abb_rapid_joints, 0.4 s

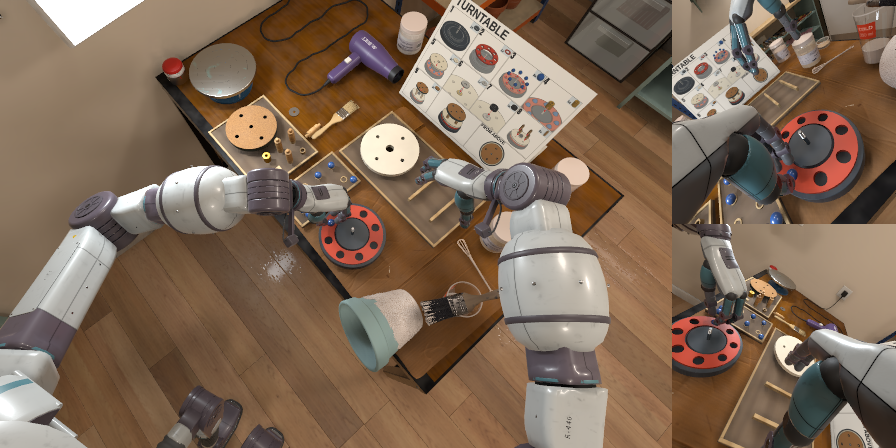R joints -50 137 88 72 117 -63 -44, 899 -215 903, 1 0 -100, 38 92 0, 119, tips 21 -14 151, 30 130 153, 6 130 154. L joints 93 33 -54 110 51 -80 27, 756 8 816, 0 0 -100, -82 57 0, 14, tips 21 -41 153, 34 -75 155, 9 -75 155. Torso joints 280. Base. Camera 481 -184 1695, 29 18 -94, 51 -86 -1
T_ROB_R: MoveAbsJ [-49.8,136.7,87.9,72.5,117.2,-63.1,-44.2], vmax, fine, tool0;
T_ROB_R: g_MoveTo 119.0;
T_ROB_R: Set_thumb [21.1,-14.0,151.3];
T_ROB_R: Set_index [29.9,130.0,153.3];
T_ROB_R: Set_middle [6.1,130.4,154.1];
T_ROB_L: MoveAbsJ [93.3,32.7,-54.3,109.8,50.6,-80.3,27.4], vmax, fine, tool0;
T_ROB_L: g_MoveTo 13.5;
T_ROB_L: Set_thumb [21.4,-40.9,153.3];
T_ROB_L: Set_index [33.5,-75.0,154.6];
T_ROB_L: Set_middle [9.0,-74.7,154.6];
Set_torso [280.2];
Set_base [0.0,0.0,0.0];

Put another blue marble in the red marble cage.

T_ROB_R: Set_thumb [21.9,-14.0,151.5];
T_ROB_R: Set_index [29.9,130.2,153.8];
T_ROB_R: Set_middle [6.0,130.2,154.1];
T_ROB_L: MoveAbsJ [94.2,32.8,-53.4,105.3,52.5,-78.7,23.3], vmax, fine, tool0;
T_ROB_L: g_MoveTo 21.6;
T_ROB_L: Set_thumb [21.3,-36.6,153.1];
T_ROB_L: Set_index [33.7,-79.0,154.5];
T_ROB_L: Set_middle [9.0,-79.2,154.5];
Set_base [0.0,0.1,0.0];
